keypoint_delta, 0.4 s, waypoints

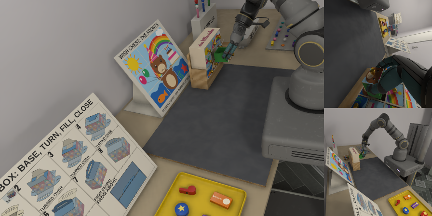R 156 554 999, -42 88 21, -47 -1 -88, 48, tips 13 9 104, 18 69 105, 3 69 105. Base. Camera 677, -12 61 79, 98 19 0

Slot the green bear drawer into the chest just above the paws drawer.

R499500500491498489505498515t500510499i500495500m500495499
